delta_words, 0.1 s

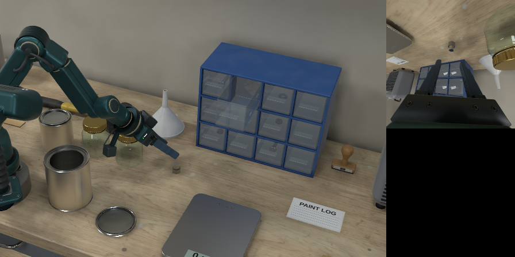R -28 817 1100, 57 73 37, -54 0 84, 46. Camera 1782, 2 57 82, 100 -4 0

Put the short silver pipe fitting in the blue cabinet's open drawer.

R right 11 down 29 away 8
